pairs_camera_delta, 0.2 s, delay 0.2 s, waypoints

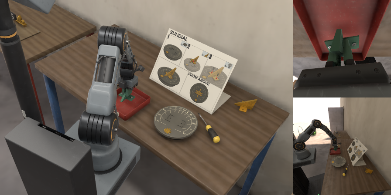R -97 -28 1605, -3 74 67, 85 38 -38, 10. Base. Camera 1982, 3 -74 -67

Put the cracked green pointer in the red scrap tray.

position x=-1 y=+7 z=+6 rotation rx=+0.3 ry=+0.3 rz=+0.4 grip=-3 | base forward=+0 left=+0 turn_left=+0.0
